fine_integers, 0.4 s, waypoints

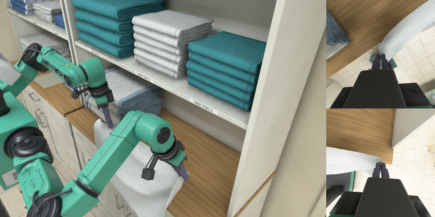R 368 -533 233, 41 -9 -91, 3 -99 11, 4. L 353 -172 237, 12 -7 -99, -48 -88 1, 4. Camera -37 -865 810, 58 60 -55, 72 -69 0
36805,-53287,23339,29733,805,6355,397,35313,-17172,23674,29975,-7582,2070,448

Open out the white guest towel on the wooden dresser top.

49248,-53370,13727,29793,748,7032,620,47512,-17112,13927,29516,-7955,6191,0
